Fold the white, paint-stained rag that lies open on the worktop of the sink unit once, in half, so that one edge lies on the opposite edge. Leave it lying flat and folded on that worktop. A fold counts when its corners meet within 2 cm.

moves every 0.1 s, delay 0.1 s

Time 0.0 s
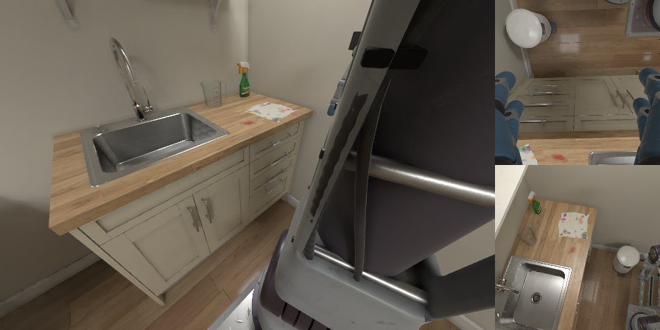C538 R565533353500600501425501434126t518426647i518574647m482574647r482426647e521471269 E459538

hold
R491501503500508500500t500504500i500496500m500496500r500504500
R478502507499521500500t500507500i500493500m500493500r500507500
R465503511499533500500t500510500i500490500m500490500r500510500
R457504513500541500500t500510500i500490500m500490500r500510500
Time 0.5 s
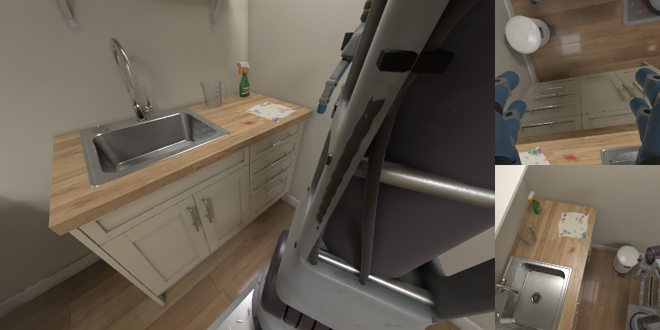C538 R559533355501600500414500450121t518431647i518568647m482568647r482432647e522471269 E459538

R452505514500544500500t500509500i500489500m500489500r500511500
R450505515500546500500t500507500i500489500m500489500r500511500
R449505517501546500500t500505500i500489500m500489500r500511500
R448505517501546500500t500505500i500489500m500489500r500511500
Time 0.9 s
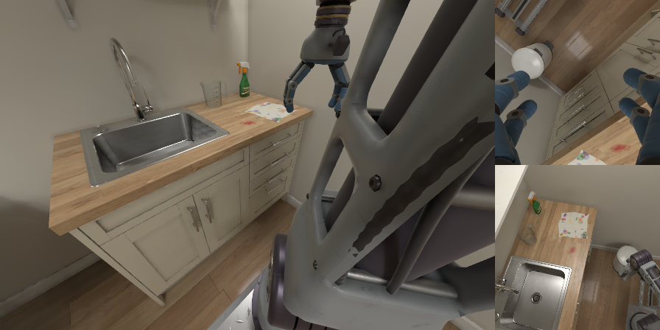C538 R537536362501600500402501518094t518443647i518554647m482554647r482446647e524471268 E459538

R447505518501546501500t500506500i500489500m500489500r500511500
R446505518500546501500t500507500i500489500m500489500r500511500
R445504517500546501500t500508500i500489500m500489500r500511500
R444505517500546501500t500509500i500489500m500489500r500511500
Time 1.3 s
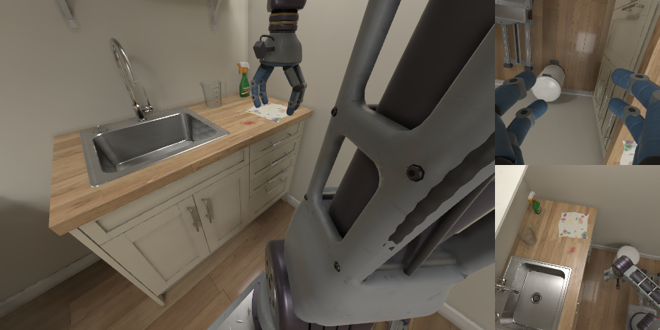C538 R517537368501600500427501568077t518450647i518543647m482543647r482457647e526471273 E459538

R444504517500546502500t500509500i500488500m500488500r500512500
R444505516500546503500t500509500i500488500m500488500r500512500
R444504514500546505500t500509500i500488500m500488500r500512500
R443504513500546507500t500510500i500494500m500494500r500506500
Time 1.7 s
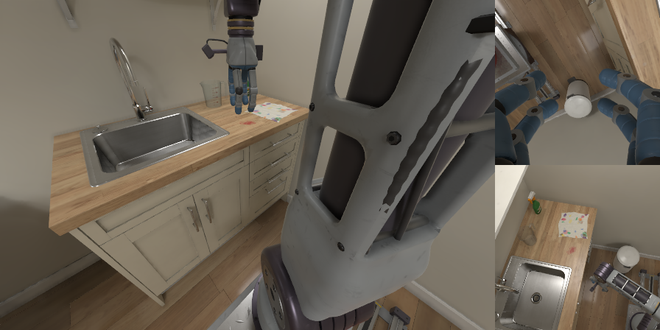C538 R491539375497600500492500600049t518462647i518528647m482528647r482472647e523471286 E459538

R444504510502545509500t500511500i500495500m500495500r500505500
R445504507504544510500t500511500
R449502503505540511500t500504499i500493498m500493498r500507498
R453502501506536511500t500511496i500482493m500482493r500518493
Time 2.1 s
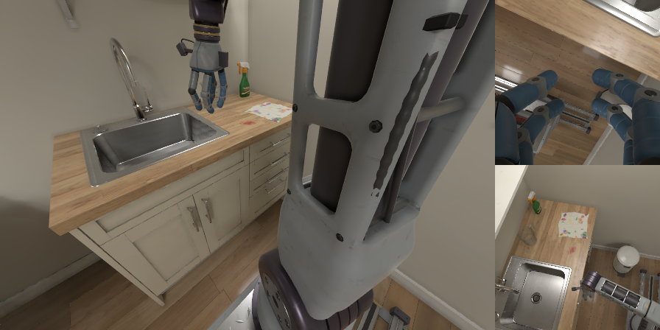C538 R471541378488599507545499589033t518474647i518523647m482523647r482477647e520472289 E459538

R458501499508532509500t500503500i500501500m500501500r500499500
R463502498508528508500
R474501498506519506500
R488501499503509503500
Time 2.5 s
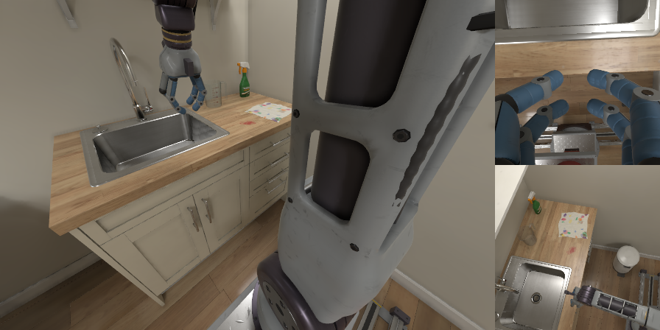C538 R453541378482595524580500561028t518477647i518521646m482521646r482478646e519472287 E459538

hold
hold
hold
B500497499
B500491498
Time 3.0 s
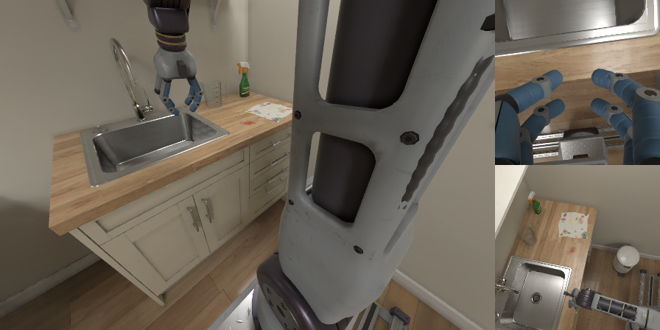C538 R453541378482595525581500559030t518477647i518523647m482523647r482477647e519472286 E459538

B500481496
B500471493
B501461490
B502453488
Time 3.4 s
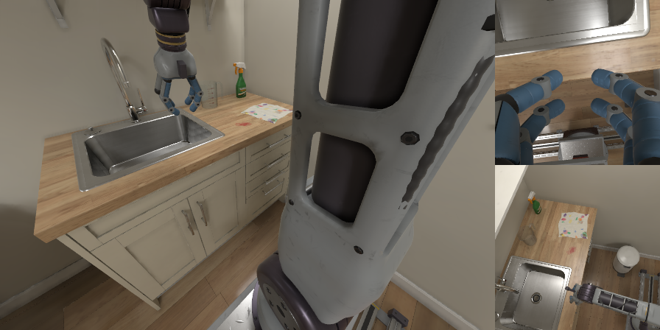C538 R453541378482595525581500559030t518477647i518523647m482523647r482477647e521472288 E459538

R500500500 B502446487
B502440486
B503435485
B504431483
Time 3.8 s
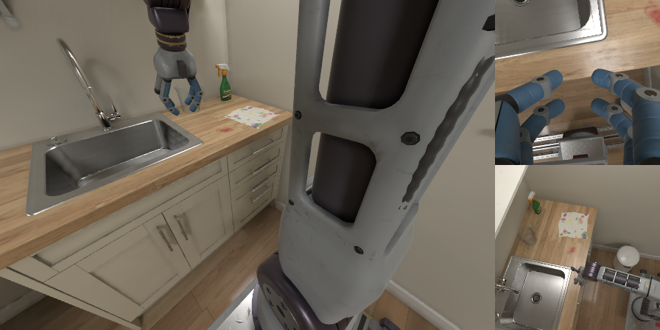C538 R453541378482595525581500559030t518477647i518523647m482523647r482477647e522472289 E459538

B505429482
B506428482
B507428483
B507429483
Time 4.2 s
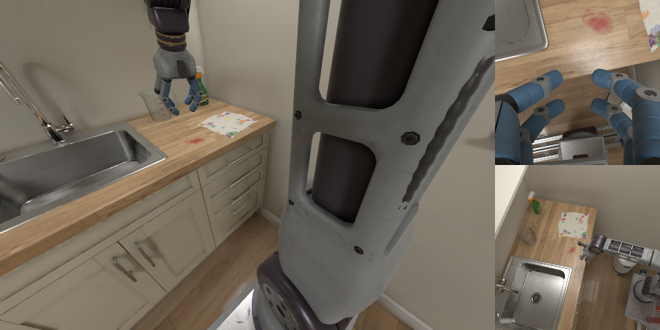C538 R453541378482595525581500559030t518477647i518523647m482523647r482477647e522472289 E459538

B508432483
B509437484
B509442486
B508449488
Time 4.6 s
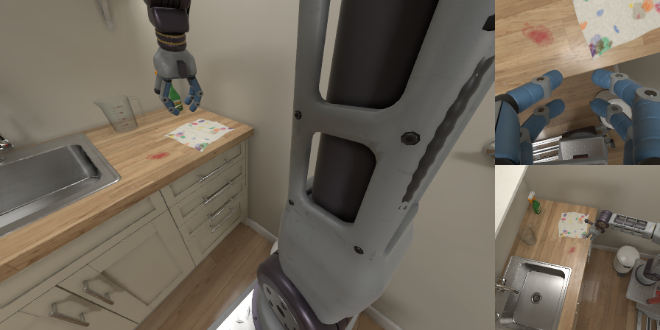C538 R453541378482595525581500559030t518477647i518523647m482523647r482477647e519472286 E459538

B507457489
B506466491
B505474494
B503483496
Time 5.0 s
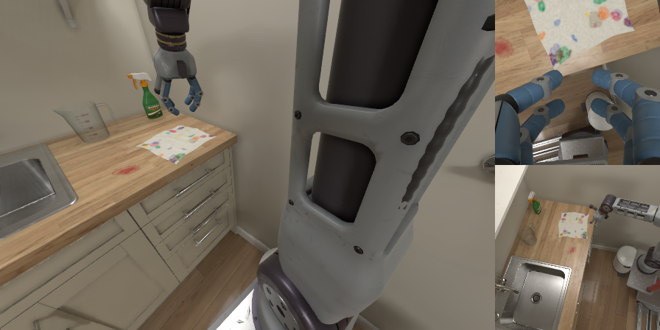C538 R453541378482595525581500559030t518477647i518523647m482523647r482477647e520472287 E459538

hold
hold
hold
hold
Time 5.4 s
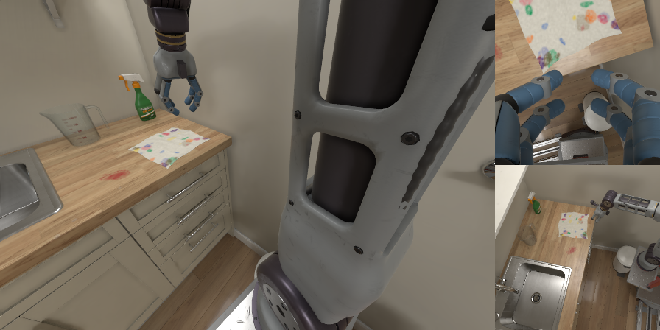C538 R453541378482595525581500559030t518477647i518523647m482523647r482477647e519472286 E459538

hold
E502499
E519493
E548482
E579470
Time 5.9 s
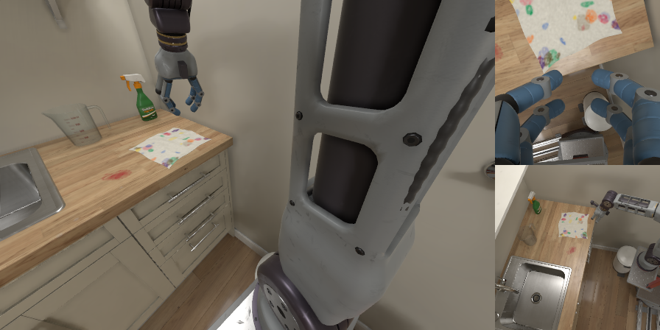C538 R455541378482595525582500558030t518477647i518523647m482523647r482477647e520472286 E460538

E595463
E589466
E562476
hold
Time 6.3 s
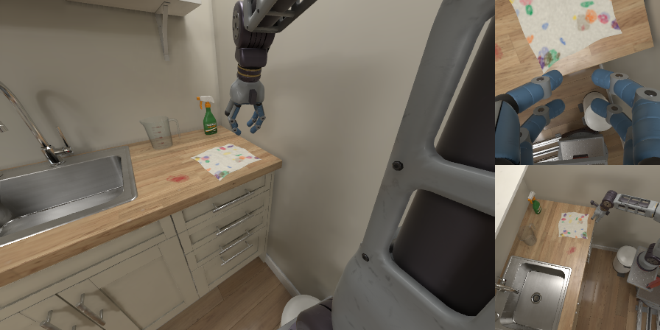C530 R505544385492595530596500527030t518477647i518523647m482523647r482477647e536474276 E479530

hold
hold
hold
hold
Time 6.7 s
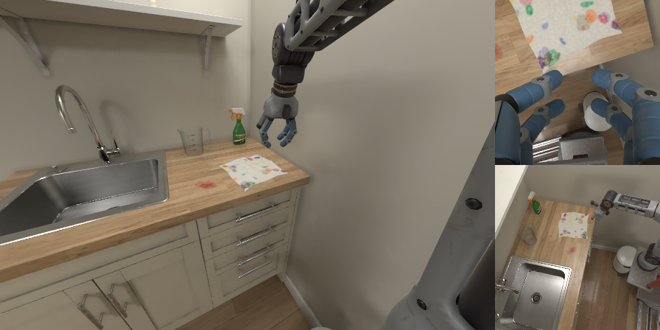C528 R523544383495595531599500516030t518477647i518523647m482523647r482477647e541475271 E486528

hold
R501510513504495501500
R503519527508489502500
R504525540511485503500
R505524545512484504500
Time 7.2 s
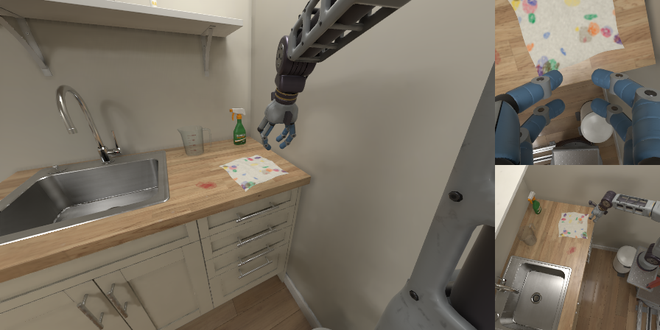C528 R524549390490593536597500526030t518477647i518523647m482523647r482477647e541475274 E486528

R506523547512485505500
R506520545512486505500
R506518541511488505500
R506518536509490504500
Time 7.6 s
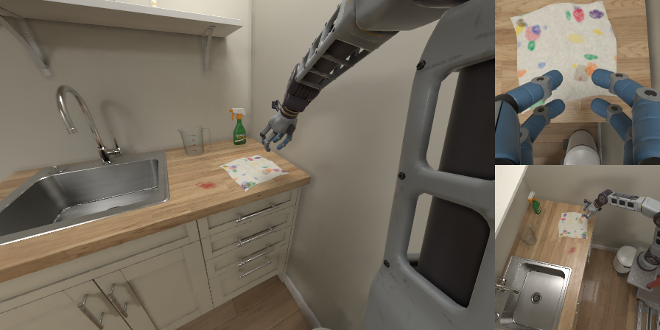C528 R525558409476585547589500545030t518477647i518523647m482523647r482477647e542478288 E486528

R505517530507492504500
R504516523506493503500
R503510513
hold
